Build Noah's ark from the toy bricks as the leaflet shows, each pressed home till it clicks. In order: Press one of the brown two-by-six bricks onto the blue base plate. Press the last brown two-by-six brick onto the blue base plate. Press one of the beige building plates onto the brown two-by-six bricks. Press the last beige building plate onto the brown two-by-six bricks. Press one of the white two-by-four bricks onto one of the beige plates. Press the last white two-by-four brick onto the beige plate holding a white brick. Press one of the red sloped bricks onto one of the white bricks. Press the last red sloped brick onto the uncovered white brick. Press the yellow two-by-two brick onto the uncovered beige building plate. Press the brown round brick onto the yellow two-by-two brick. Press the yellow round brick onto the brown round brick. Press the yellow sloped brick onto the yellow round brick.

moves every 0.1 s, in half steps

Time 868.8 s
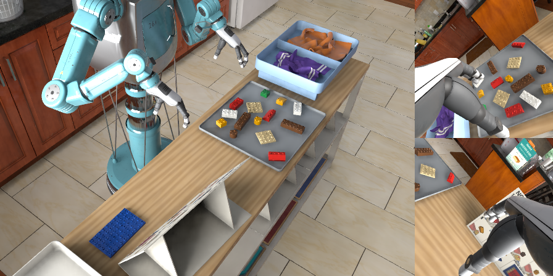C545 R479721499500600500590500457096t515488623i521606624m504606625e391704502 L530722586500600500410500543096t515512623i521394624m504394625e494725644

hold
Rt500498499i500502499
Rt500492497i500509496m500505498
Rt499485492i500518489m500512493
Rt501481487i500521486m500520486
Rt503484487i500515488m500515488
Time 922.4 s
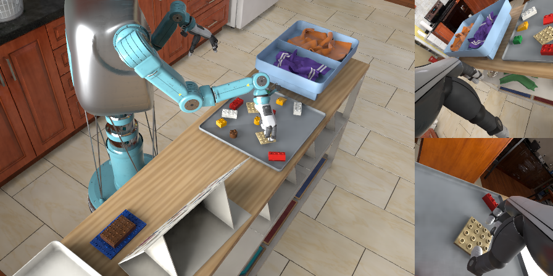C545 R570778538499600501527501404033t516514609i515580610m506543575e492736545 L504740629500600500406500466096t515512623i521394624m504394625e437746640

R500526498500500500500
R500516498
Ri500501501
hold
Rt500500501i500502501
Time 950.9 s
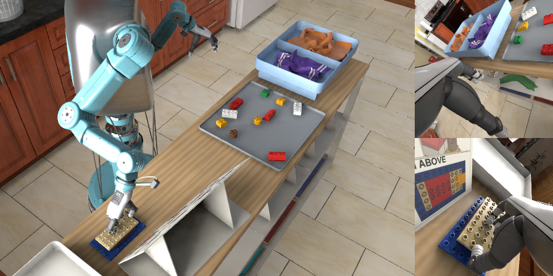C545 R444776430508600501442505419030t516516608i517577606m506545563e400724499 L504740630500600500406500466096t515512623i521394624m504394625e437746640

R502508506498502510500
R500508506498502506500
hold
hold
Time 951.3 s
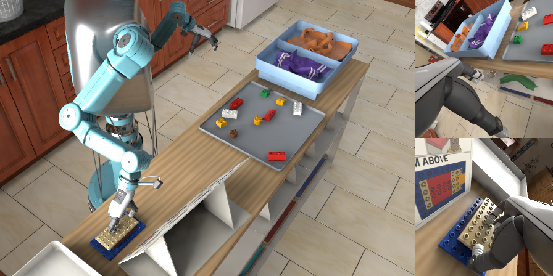C545 R444776430504600498441501419030t516516607i516578607m506545563e401725499 L504740630500600500406500466096t515512623i521394624m504394625e437746640

hold
Rt500503500i500497500m500499503
Rt500500501i499500502m500498507
Rt500497502i499502503m500499507
Ri499503503m500499508
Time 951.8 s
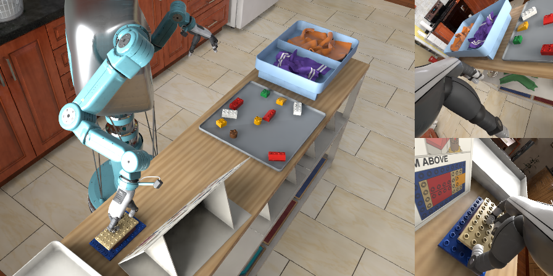C545 R444775430504600498441501419030t516516608i516578608m506544569e401725499 L504740630500600500406500466096t515512623i521394624m504394625e437746640

Rt500496502i499503503m500500506
Ri498504503
Rt499497502
R498508502i498505503
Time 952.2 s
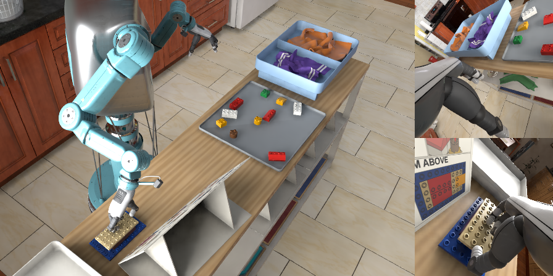C545 R444775430504600498441501419031t515514609i516578609m506543574e401725499 L504740630500600500406500466096t515512623i521394624m504394625e437746640

R498504502i498505503
R498500502502502502500t500497501
R496492500t500499500
R496486500t501501499i499504502
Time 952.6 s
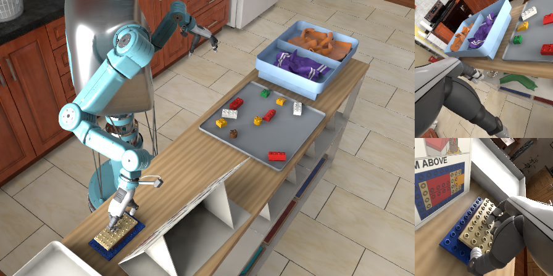C545 R444774431503600499441501420036t515512610i515582612m506543574e401725498 L504740629500600500406500466096t515512623i521394624m504394625e437746640

R498488500
R500494500t500501499i500498499
hold
Ri501497498
hold
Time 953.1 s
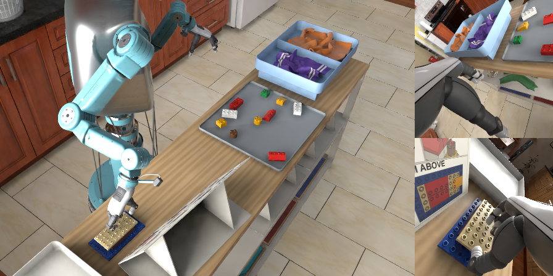C545 R444773431503600499441501420034t515514609i515581611m506543574e400724498 L504740629500600500406500466096t515512623i521394624m504394625e437746640

R496500492502500502500t501506498i501494497
R487502481504500504500t502512498i502490498
R485502479506500504500t502512498i502489498
Rt501509499i501490500
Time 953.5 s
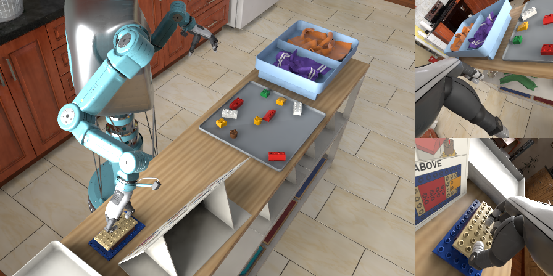C545 R442773428501600501440502420022t516521607i517573608m506543574e401723496 L504740629500600500406500466096t515512623i521394624m504394625e437746640

R498500496t501506499i500495500
Rt500504500i500495500
R500504500t500497500
R500514500t500499498i502491497m500500498
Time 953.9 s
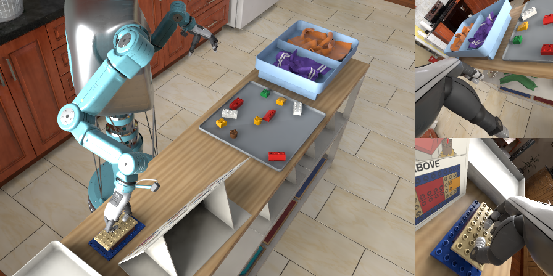C545 R441773427501600503440503420010t517529607i518564608m506543574e401723495 L504740629500600500406500466096t515512623i521394624m504394625e437746640

R500522500t500500499i500499500m500501500
R500522502t500503500m500500501
R500524504t500503499i500499500m500499500
R498532504t500504499i500498501m500500497
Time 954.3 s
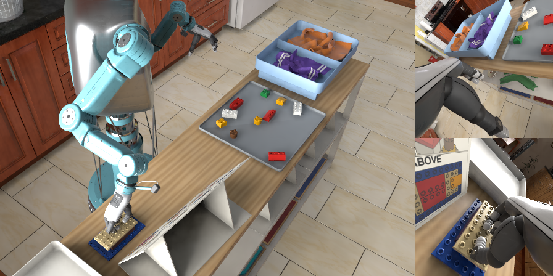C545 R441775427501600501441501420007t517530605i518560605m506543574e401724496 L504740630500600500406500466096t515512623i521394624m504394625e437746640

R496538504i500498501m500500497
R498544506m500500497e500506506
R498544508t500499502i499502504m500500497
Rt500497503m500500497
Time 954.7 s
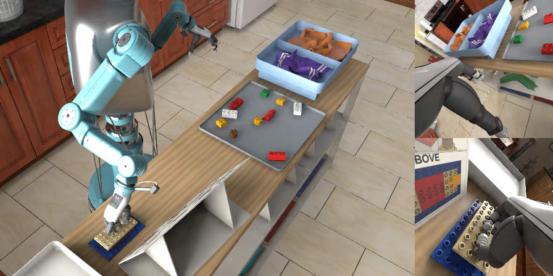C545 R441776427501600499441500419002t517534602i519558602m506543570e401724496 L504741630500600500406500466096t515512623i521394624m504394625e437746640

R500536508i499503505m500500497
R502522508m500500497
R502506508
R502494506m500501498
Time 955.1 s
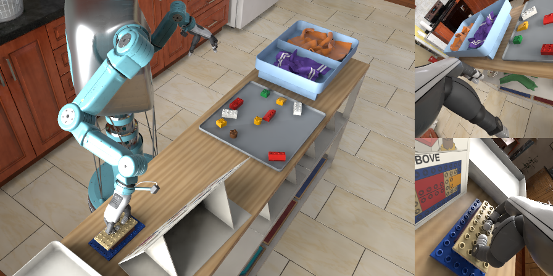C545 R441776427501600501441501420004t517532604i519559604m506544566e401724496 L504740630500600500406500466096t515512623i521394624m504394625e437746640

R502484504
R500480502t500499502i499504503m500500506
R500482500i499503501m500500506
Rt500500501m500500506
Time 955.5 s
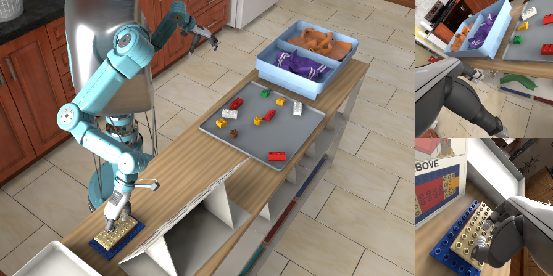C545 R441772428501600502440503420008t517530607i518563608m506544570e400723496 L504740629500600500406500466096t515512623i521394624m504394625e437746640

hold
Rm500500502 L500502500
Rm500500502
R500498500
R504486502500498500500
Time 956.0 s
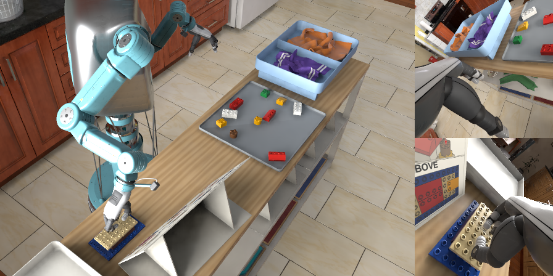C545 R441772428501600503440503420008t517531607i518564608m506544574e400722495 L504740629500600500406500466096t515512623i521394624m504394625e437746640

R512474507500496500500
R533472526500490500500
R556478545500484500500e504500496
R581486566500478500500e512508495
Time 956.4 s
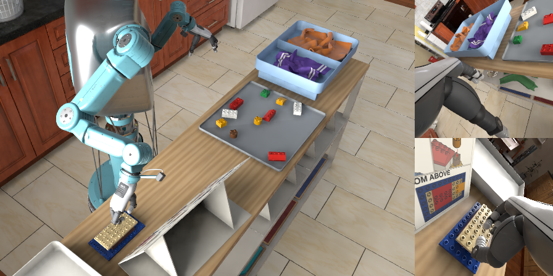C545 R446767431501600502445502417008t517531607i518564608m506544574e400722495 L504740629500600500406500466096t515512623i521394624m504394625e437746640

R598490579500472500500e524516491
R606490585500468500500e533520482
R606488583502466500500e536502458
R606488583502464500500e546500448
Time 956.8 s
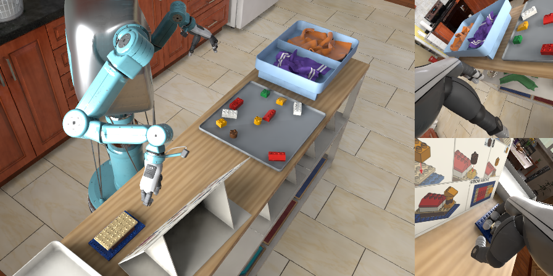C545 R469764450500600502466502406008t517531607i518564608m506544574e407724490 L504741630500600500406500466096t515512623i521394624m504394625e437746640

R604490585502462500500e560510453
R608488587502460500500e578522460
R612486587502460500500e594514453
R612486587502458500500e610474419
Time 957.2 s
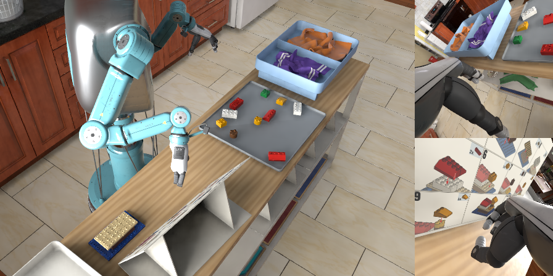C545 R491762468500600502494502400008t517531607i518564608m506544574e422727480 L504740629500600500406500466096t515512623i521394624m504394625e437746640

R608490589502458500500e627444404
R604492589502458500500e639446425
R604490589502458500500e644454455
R602492585502458500500e647444471
